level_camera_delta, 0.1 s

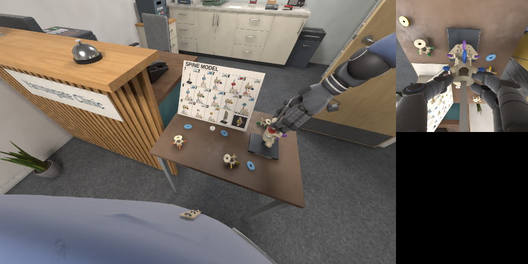R 322 388 373, -37 92 14, -38 -1 -93, 38, tips 0 -31 177, 15 31 178, -15 30 178. Base. Camera 574, 0 78 63, 100 1 0

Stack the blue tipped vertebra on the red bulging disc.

R500507500500500500485t500512497i500489497m500490498 B500500500
